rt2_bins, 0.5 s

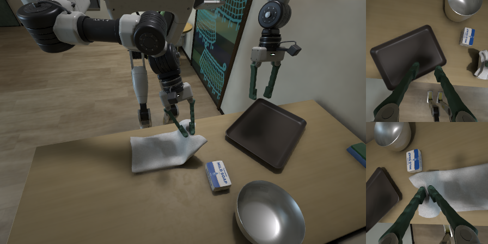R 686 10 959, 45 23 -86, -1 -96 -26, 7. L 641 296 1042, 37 -3 -93, -5 -100 1, 45. Camera 1045 -147 1429, -64 24 -73, 28 96 7

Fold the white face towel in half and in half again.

0 124 71 151 176 127 126 239 128 128 128 128 128 128 163
